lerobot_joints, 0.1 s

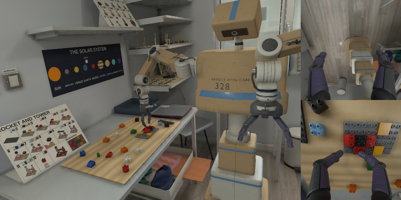R joints 61 130 -113 114 -39 3 70, -9 -586 54, 2 3 -100, 100 1 2, 38, tips 0 -28 146, 0 27 147. L joints 120 9 -110 94 -73 27 -96, 391 120 234, 0 0 -100, 0 -100 0, 126, tips 0 75 146, 0 -74 147. Torso joints 505. Base. Camera 1113 109 591, -83 -48 -27, -47 87 -10
{"right_j1.pos": 61.0, "right_j2.pos": 130.3, "right_j3.pos": -113.3, "right_j4.pos": 114.4, "right_j5.pos": -39.1, "right_j6.pos": 2.5, "right_j7.pos": 69.6, "right_grip.pos": 30, "right_thumb_x.pos": 0.0, "right_thumb_y.pos": -27.8, "right_thumb_z.pos": 146.2, "right_index_x.pos": 0.0, "right_index_y.pos": 27.0, "right_index_z.pos": 146.7, "left_j1.pos": 119.9, "left_j2.pos": 9.4, "left_j3.pos": -109.8, "left_j4.pos": 93.9, "left_j5.pos": -73.3, "left_j6.pos": 27.3, "left_j7.pos": -96.5, "left_grip.pos": 100, "left_thumb_x.pos": 0.0, "left_thumb_y.pos": 74.6, "left_thumb_z.pos": 146.0, "left_index_x.pos": 0.0, "left_index_y.pos": -74.1, "left_index_z.pos": 146.5, "t1.pos": 504.9, "forward.pos": 0.0, "left.pos": 0.0, "turn_left.pos": 0.0}

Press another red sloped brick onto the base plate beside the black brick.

{"right_j1.pos": 61.7, "right_j2.pos": 129.4, "right_j3.pos": -115.0, "right_j4.pos": 113.7, "right_j5.pos": -38.3, "right_j6.pos": 1.9, "right_j7.pos": 69.3, "right_grip.pos": 30, "right_thumb_x.pos": 0.0, "right_thumb_y.pos": -27.7, "right_thumb_z.pos": 146.1, "right_index_x.pos": 0.0, "right_index_y.pos": 27.5, "right_index_z.pos": 146.9, "left_j1.pos": 119.8, "left_j2.pos": 9.4, "left_j3.pos": -109.8, "left_j4.pos": 93.9, "left_j5.pos": -73.3, "left_j6.pos": 27.3, "left_j7.pos": -96.4, "left_grip.pos": 100, "left_thumb_x.pos": 0.0, "left_thumb_y.pos": 74.6, "left_thumb_z.pos": 146.0, "left_index_x.pos": 0.0, "left_index_y.pos": -74.1, "left_index_z.pos": 146.5, "t1.pos": 504.8, "forward.pos": 0.0, "left.pos": 0.0, "turn_left.pos": 0.0}
